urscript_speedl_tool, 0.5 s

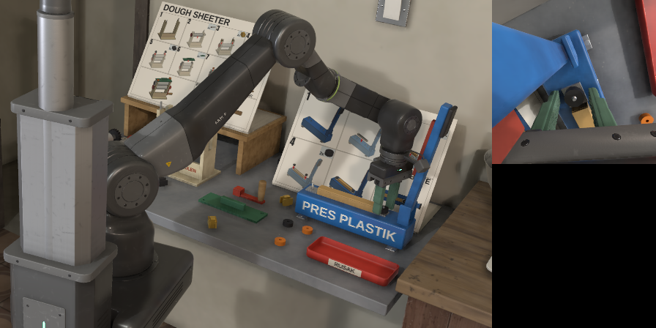R 409 783 1590, 0 100 0, -76 0 -65, 38. Base. Camera 866, 4 40 91, 100 -10 0

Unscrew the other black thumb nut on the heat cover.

speedl(in_tool([0.000, 0.001, 0.004, 0.00, 0.00, 0.00]), a=5)
rq_move(229)
set_base([0.000, 0.000, 0.000])
